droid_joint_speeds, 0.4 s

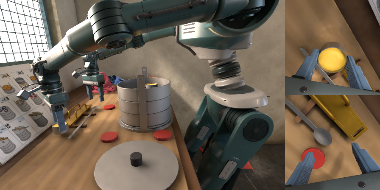R joints 79 20 -96 66 -96 77 -12, 556 -114 72, 0 0 -100, 86 -51 0, 72. L joints 81 15 -104 46 95 -73 -105, 605 154 59, 0 0 -100, 68 -73 0, 51. Torso joints 431. Base. Camera 266 679 306, 6 -96 -28, -100 -5 -6

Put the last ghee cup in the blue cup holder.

[0.00, -0.01, 0.00, -0.02, 0.00, 0.00, -0.01, 0.35, 0.35, 0.33, -0.06, 1.02, 0.00, -0.12, 0.27, 0.63, 0.000, 0.000, 0.000, 0.000]
